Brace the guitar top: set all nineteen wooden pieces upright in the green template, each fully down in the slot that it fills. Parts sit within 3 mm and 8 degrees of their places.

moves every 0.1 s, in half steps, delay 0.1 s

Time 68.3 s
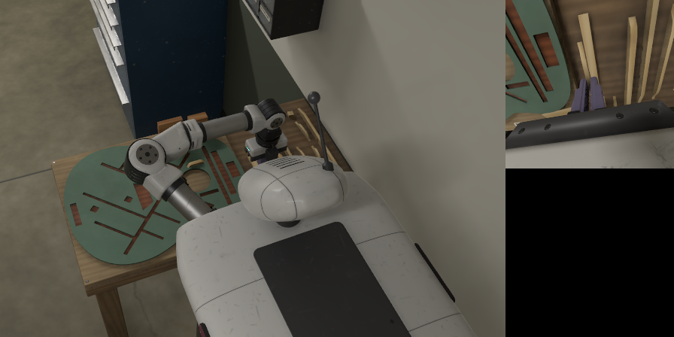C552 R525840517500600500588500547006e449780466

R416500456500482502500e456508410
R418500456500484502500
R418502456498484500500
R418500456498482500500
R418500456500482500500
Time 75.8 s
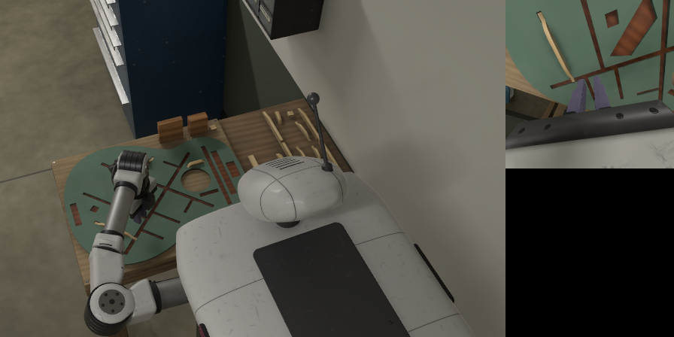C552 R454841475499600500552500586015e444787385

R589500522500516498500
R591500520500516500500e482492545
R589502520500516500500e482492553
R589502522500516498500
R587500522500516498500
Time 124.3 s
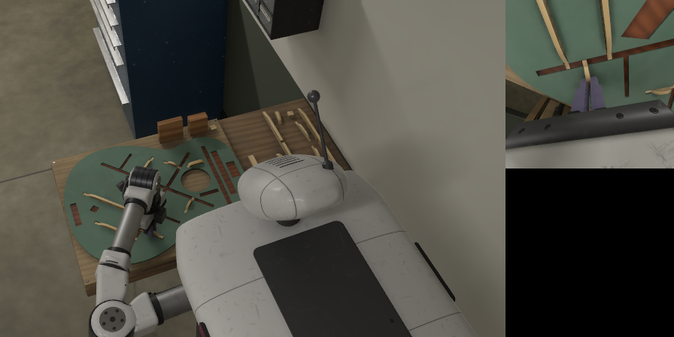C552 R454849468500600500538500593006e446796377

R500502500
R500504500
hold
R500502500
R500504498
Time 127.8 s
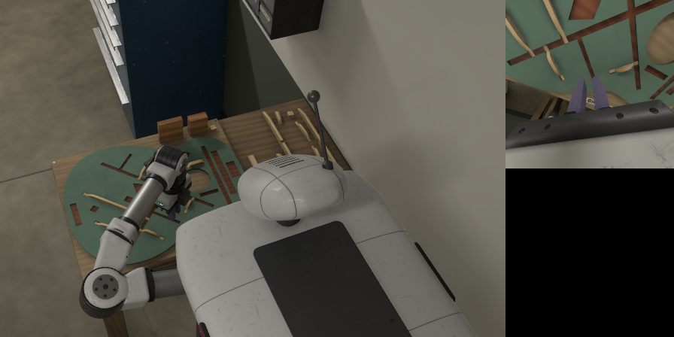C552 R476840482499600500551500586014e439786400

R576500553500516498500
R576500555500514498500
R578500555500514500500
R578502553502516500500
R578500553502516498500
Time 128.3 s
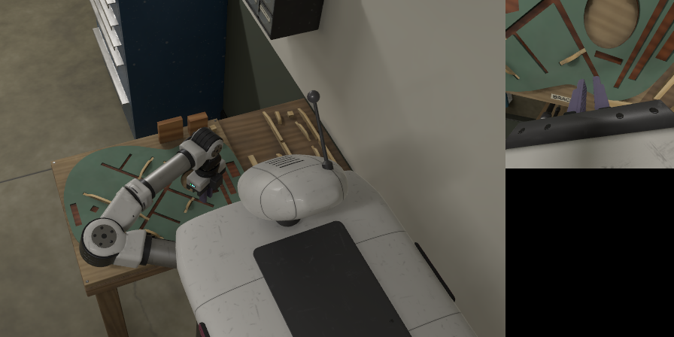C552 R495841495499600499562501579014e437781428

R578500555500516498500
R576500555500516500500
R576500553500516500500e530496603
R578498553502516500500e536500600
R578500553502516500500
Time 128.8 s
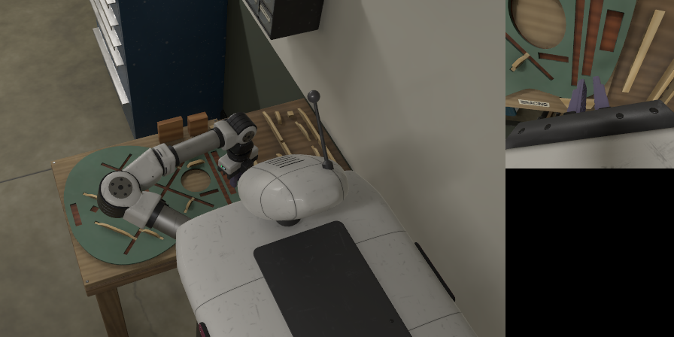C552 R518840511499600500574501567014e445779457

R578498553500516498500
R578498553500516498500
R576498553502514500500
R576498553502514500500
R576500555500516500500
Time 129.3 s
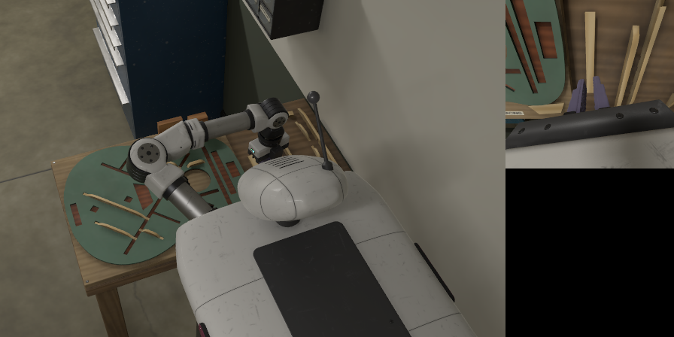C552 R539840525500600500583501556014e460778480

R576500555500516500500
R576500553502516500500
R578500551502516498500
R578500553502516498500e572516557
R576500553500516500500
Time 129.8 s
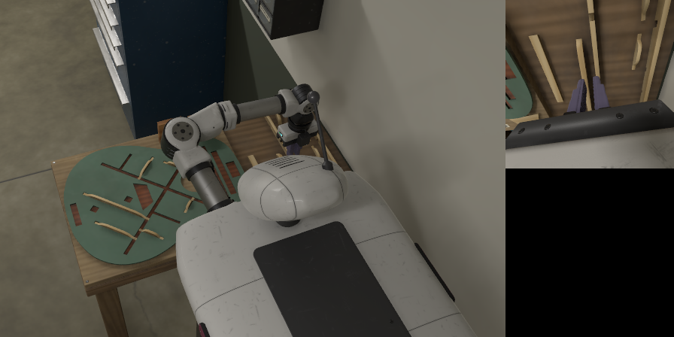C552 R560840539500600500590500543014e480780497

R574504551500514500500
R564514545502512500500
R549524536502510498500
R527534521502506498500
R512536509
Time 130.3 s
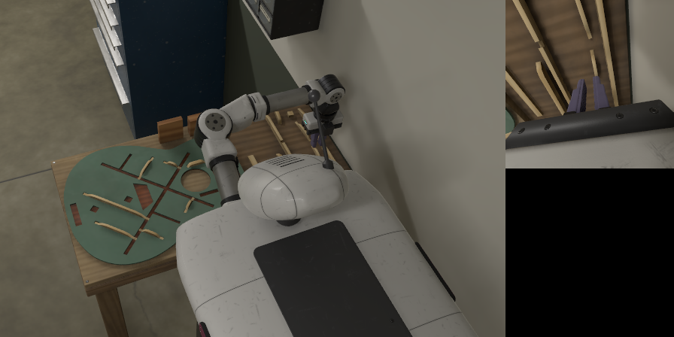C552 R575844549500600500594500533014e495784506

R502528502
R500518500500500500500
R500508500
hold
hold
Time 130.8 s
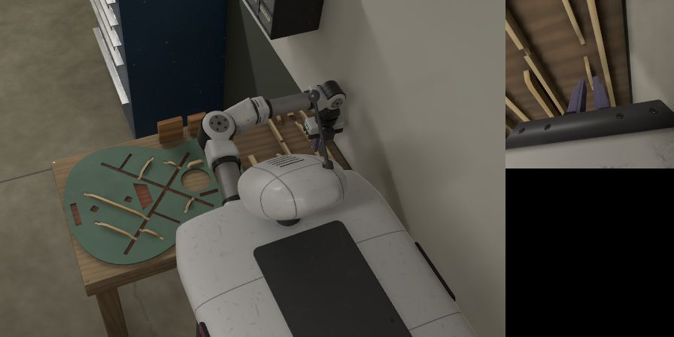C552 R576849550500600500594500533014e496786506

R500500500
R500504502
R500508502
R500510500
R500508500
R500508500
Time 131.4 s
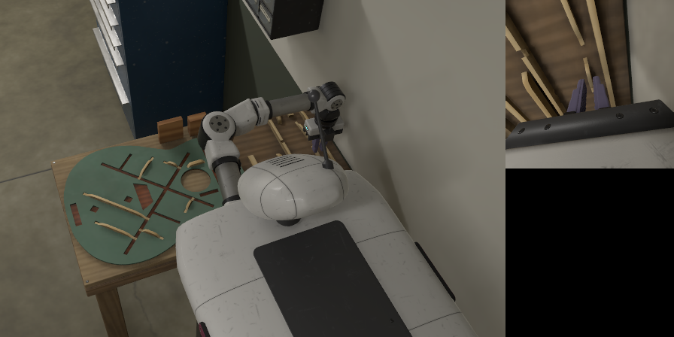C552 R576851550500600500594500533014e496787507

R500510500
R500510498
R500508498
R500510500
R500510500
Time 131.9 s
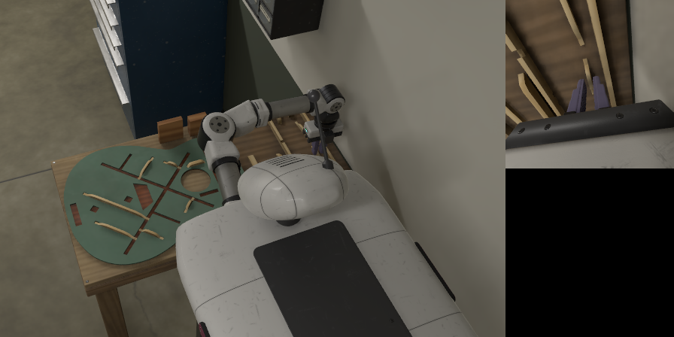C552 R576853550500600500594500533014e496788507

R500510500
R500508500
hold
R500502500
R500500500500500500486
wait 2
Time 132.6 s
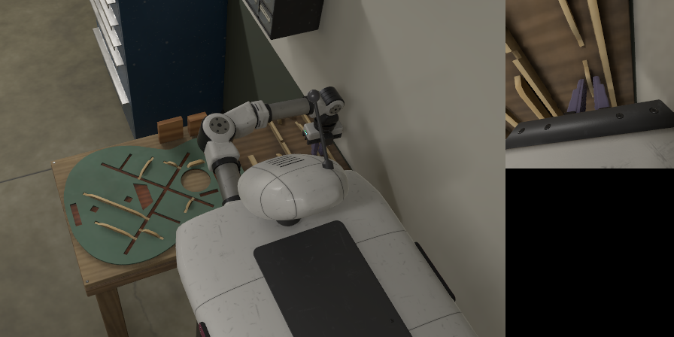C552 R576855550500600500594500533013e496789507

hold
hold
hold
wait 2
R500494500
R500484500
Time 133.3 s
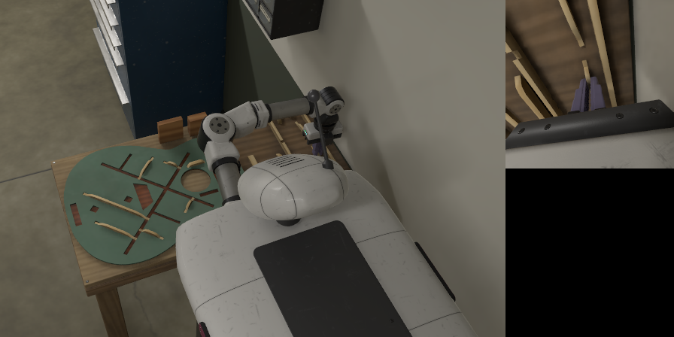C552 R576855550500600500594500533006e496789507

R500472500
R500462500
R496450500
R484444497500502500500
R458454492500506500500
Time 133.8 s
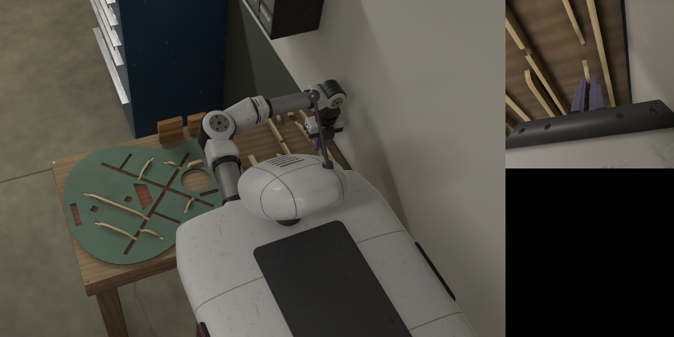C552 R575845550500600500594500533006e495783505

R430472487500510500500
R415488484500512500500
R411496484498512500500
R411498484498512500500e430508459
R409500484500514500500
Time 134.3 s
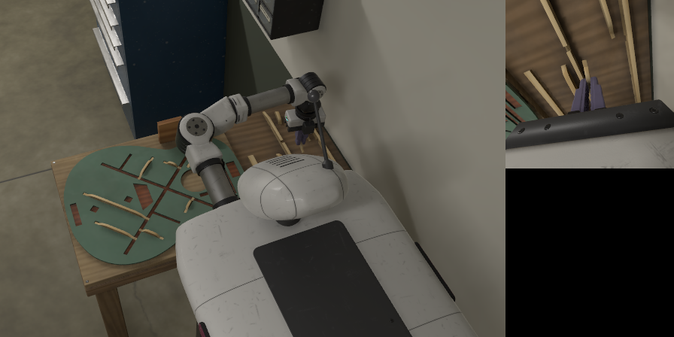C552 R555840546500600500597500524006e476782496

R409502484500514502500
R409502484500512502500
R409502484498512500500
R407502484498512500500
R409502484500512500500
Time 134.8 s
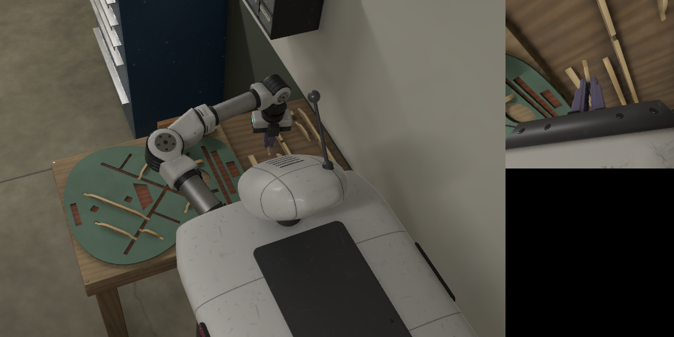C552 R530840542500600500599500511006e459784482

R411500484500514500500
R409500484500514502500
R409500484500512502500
R409500484500512500500
R409498482500512500500e464516442
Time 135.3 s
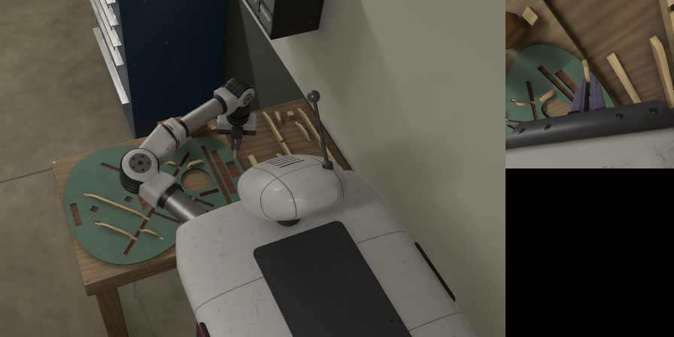C552 R505840538500600500600500499006e447786466

R409498482500512500500
R409498484500512500500
R409500486498512502500
R409500486498514502500
R409500486500514500500
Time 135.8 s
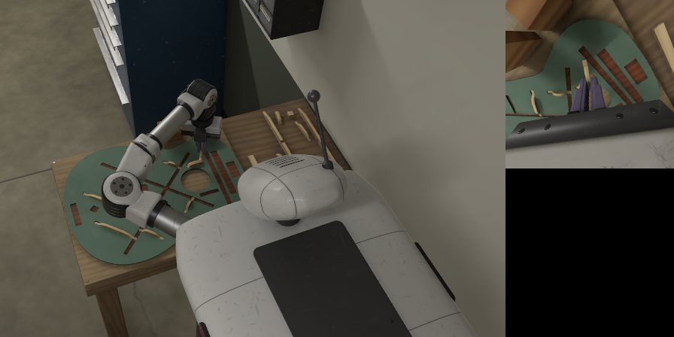C552 R481840534500600500599500488006e440789452

R406498488500512500500
R406498488500512500500
R408500488500512502500
R408502488500514502500
R408502490500514500500
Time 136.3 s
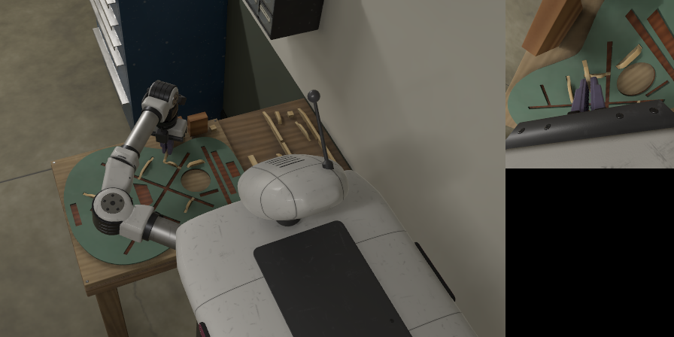C552 R453839531500600500597500474006e437791443

R410502490500512500500
R414502490500512502500
R424504489500512502500
R436510489500510500500
R458520494
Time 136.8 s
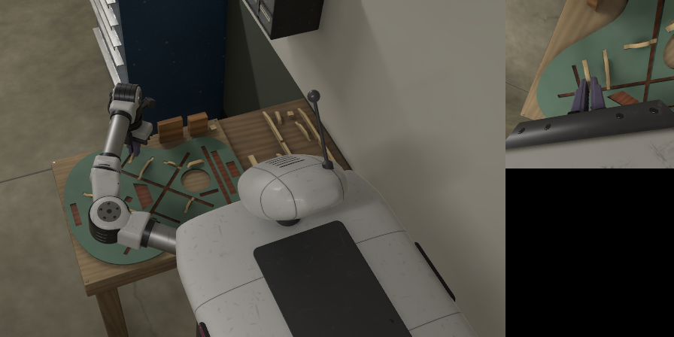C552 R431841528500600500593500463006e436792439

R478530497
R492528500502502502500
R498520500
R500510500500500500500
R500506500
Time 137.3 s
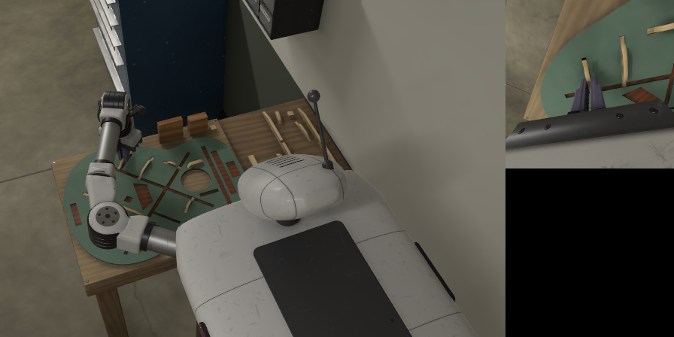C552 R428846528500600500593500462006e436795438

R500504500
R500504500
R500504500
R500504500
hold
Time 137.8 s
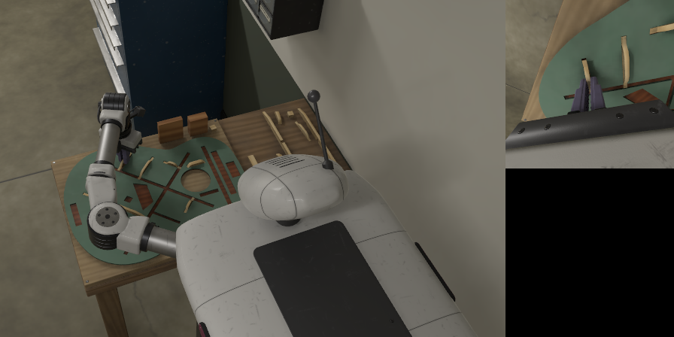C552 R428848528500600500593500462006e436796438

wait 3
R500502502
hold
hold
R500502500
R500504500
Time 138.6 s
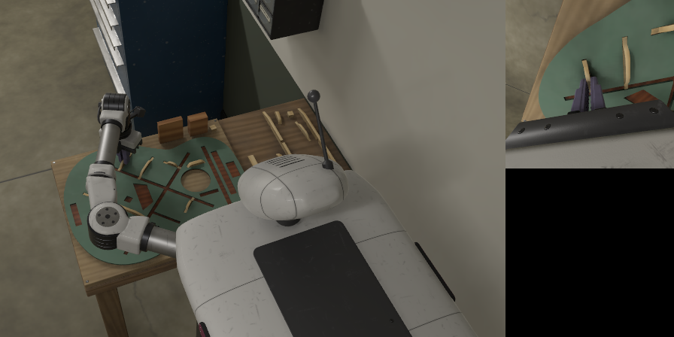C552 R428848528500600500593500462006e436796439

hold
R500504500
hold
R500504500
R500504500
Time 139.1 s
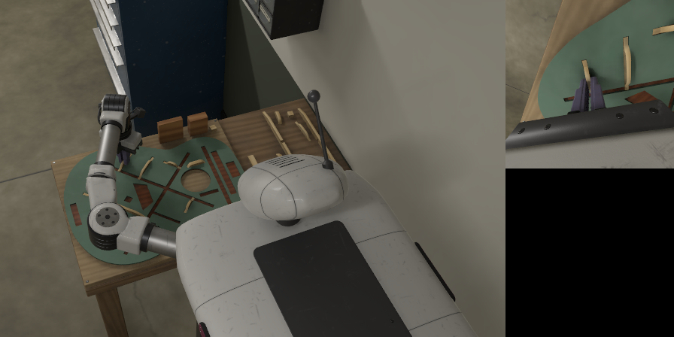C552 R428849528500600500593500462006e435796438

hold
R500502500
R500504500
R500504500
R500504500
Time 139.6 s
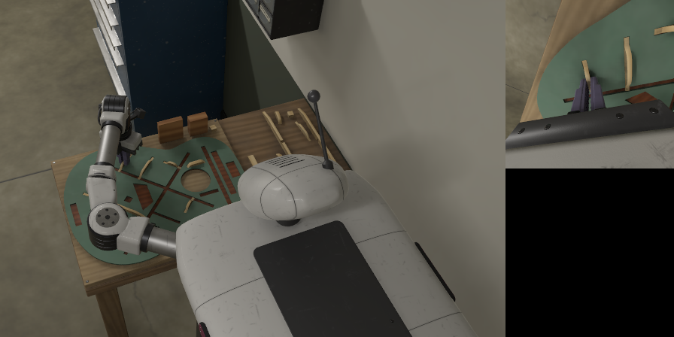C552 R428850528500600500593500462006e435797439

R500504500
R500506500
hold
R500500500
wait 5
R500500500500500500514
R500500500500500500508
hold
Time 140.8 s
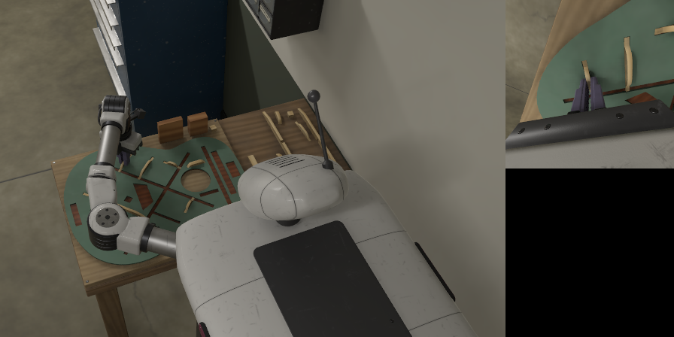C552 R428850528500600500593500462006e435797439

hold
hold
hold
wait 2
R500494500
R500484500
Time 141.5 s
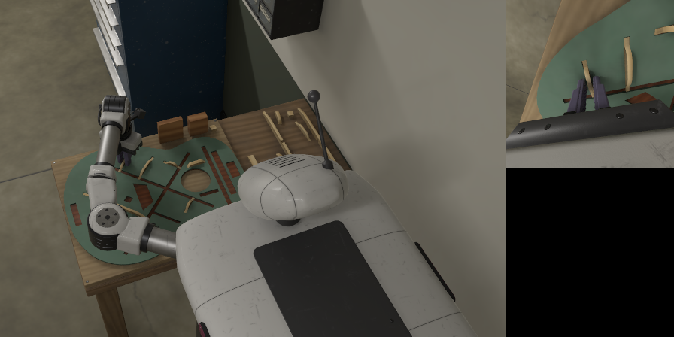C552 R428850528500600500593500462014e435797438

R502470500
R508462502
R528462507502494500500
R551472514502490498500
R573486519504486498500
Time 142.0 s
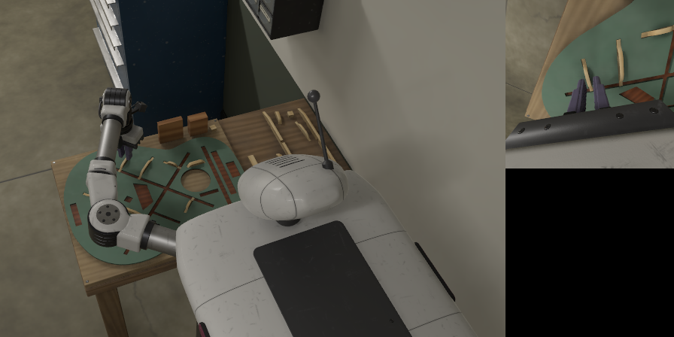C552 R432842529500600501594500465014e436792439

R585496522504484498500
R591500522506484498500
R591500524506484498500
R591500524504484498500
R591500524504484498500
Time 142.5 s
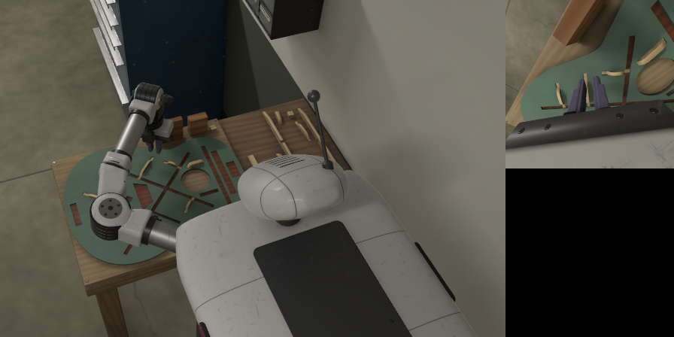C552 R458841535501600506598500481014e438791445

R591502522506484498500
R589500522506482498500
R589500524506482498500
R591500524504484500500e518498549
R591500526504484500500
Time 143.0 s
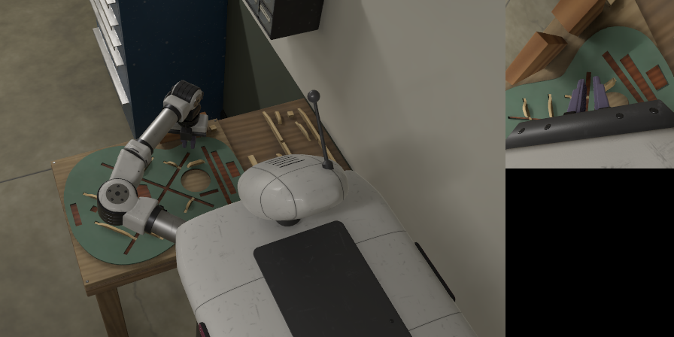C552 R483841541500599511600500496014e441789455

R589500528504484500500
R587500530504484500500
R587500532504484500500
R587498534504484498500
R587498534504484498500
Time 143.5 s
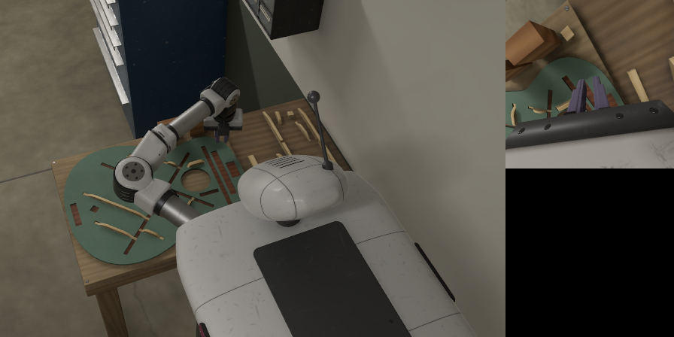C552 R507841549498599514599500512014e450786471

R585500534502484500500
R585500536502486500500
R586500538502486500500
R586500540502484500500
R586498538502484500500
